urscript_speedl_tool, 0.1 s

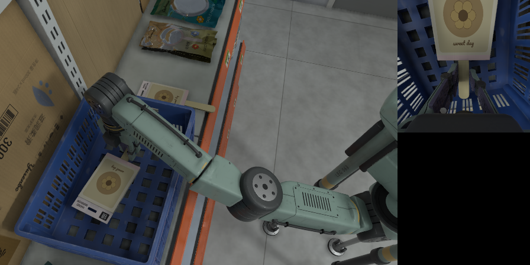R -165 733 359, 0 100 0, -90 0 43, 23. Camera 1766, 3 87 49, 100 -4 0

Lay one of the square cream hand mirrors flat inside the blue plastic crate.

speedl(in_tool([0.007, 0.034, 0.104, 0.03, 0.03, 0.00]), a=5)
rq_move(226)
